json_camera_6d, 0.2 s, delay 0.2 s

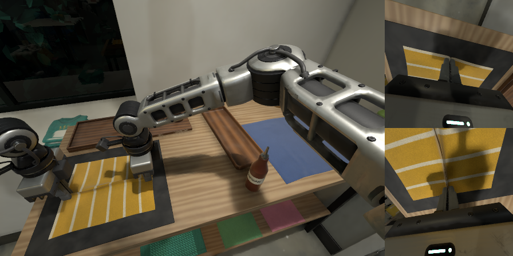R -131 140 492, -1 76 64, -27 -62 73, 2. L -336 176 448, 0 77 64, -28 -62 74, 2. Base. Camera 1239, 0 -77 -64
{"right": {"position": [-0.131, 0.140, 0.492], "rotation": [-0.962, 0.173, -0.213, -0.274, -0.621, 0.735], "gripper": 0.002}, "left": {"position": [-0.336, 0.176, 0.448], "rotation": [-0.961, 0.177, -0.212, -0.276, -0.619, 0.735], "gripper": 0.002}, "base": [0.000, 0.000, 0.000]}

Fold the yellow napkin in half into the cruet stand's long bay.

{"right": {"position": [-0.130, 0.129, 0.484], "rotation": [-0.962, 0.175, -0.212, -0.274, -0.620, 0.735], "gripper": 0.000}, "left": {"position": [-0.338, 0.166, 0.441], "rotation": [-0.961, 0.178, -0.211, -0.276, -0.619, 0.735], "gripper": 0.000}, "base": [0.000, 0.000, 0.000]}
